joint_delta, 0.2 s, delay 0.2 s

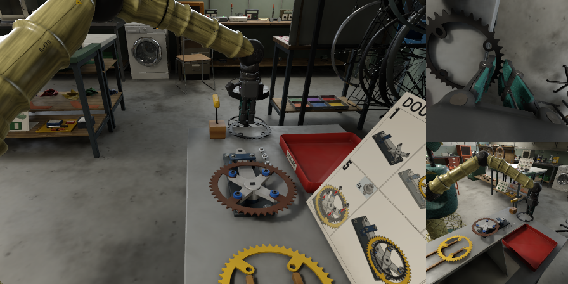R joints 123 -12 -34 70 39 -66 25, 924 -326 901, 0 0 -100, 81 59 1, 16. Torso joints 506. Base. Camera 75 -714 1312, 74 47 -48, 53 -85 0

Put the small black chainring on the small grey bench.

R497500501499500502500484 B500500500
